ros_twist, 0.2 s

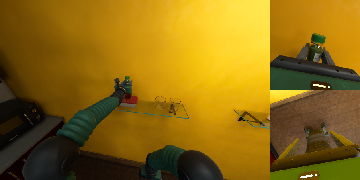R 380 -22 981, 0 0 -100, 0 -100 0, 110. L 761 213 1515, 100 1 0, 1 -100 0, 42. Base. Head 12 28. Camera 123 20 1794, 86 18 -47, 21 -98 0

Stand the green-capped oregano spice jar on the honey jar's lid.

right_twist: {linear: {x: 0.000, y: 0.000, z: 0.000}, angular: {x: 0.00, y: 0.00, z: 0.00}}
right_gripper: {position: 0.110}
left_twist: {linear: {x: -0.002, y: -0.001, z: -0.006}, angular: {x: 0.00, y: 0.00, z: 0.00}}
left_gripper: {position: 0.032}
cmd_vel: {linear: {x: 0.000, y: 0.000}, angular: {z: 0.00}}
head: {pan: 0.00, tilt: 0.00}
